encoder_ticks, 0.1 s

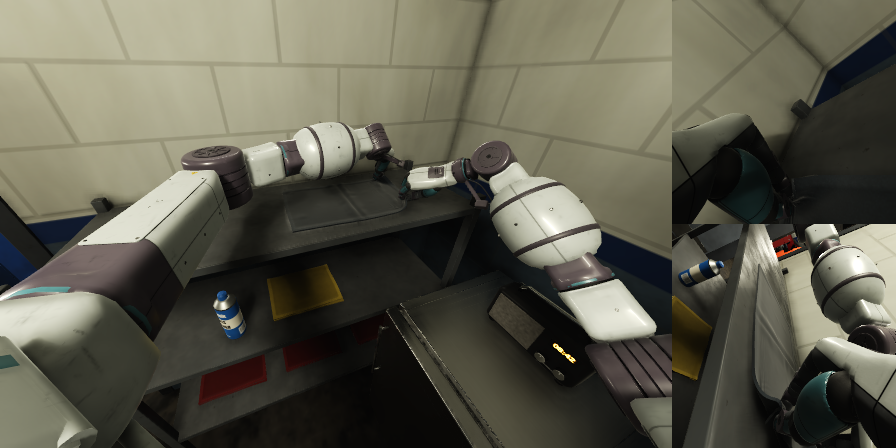R joints 73 16 -42 77 85 -66 -77, 825 103 1236, 53 37 -76, -33 92 21, 0, tips 21 53 153, 24 74 155, 9 56 79. L joints 100 34 -89 69 44 -54 42, 992 251 1231, 34 24 -91, -94 9 -32, 0, tips 15 -46 153, 26 -62 154, 9 -56 78. Torso joints 562. Head 25 33. Camera 118 37 1562, 76 35 -54, 42 -91 0
2880,2230,1566,2929,3018,1294,1177,0,21,53,153,24,74,155,9,56,79,3187,2438,1031,2834,2547,1435,2524,0,15,-46,153,26,-62,154,9,-56,78,562,2332,2423

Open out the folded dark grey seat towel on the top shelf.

2881,2230,1566,2930,3018,1294,1178,1,21,35,153,23,82,154,9,55,89,3187,2439,1031,2835,2546,1435,2524,6,21,-33,153,23,-82,155,9,-53,88,562,2332,2423
